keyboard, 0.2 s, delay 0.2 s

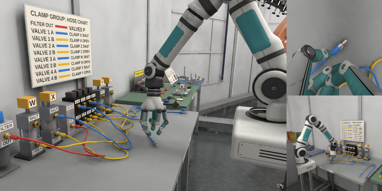R 44 344 853, -1 98 -21, -99 -4 -15, 29, tips 0 -23 146, -20 6 93, 13 18 147, -13 18 147, 12 3 124. Base. Camera 393, 0 22 98, 100 -1 0

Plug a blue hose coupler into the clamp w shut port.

> d1 f2 x1
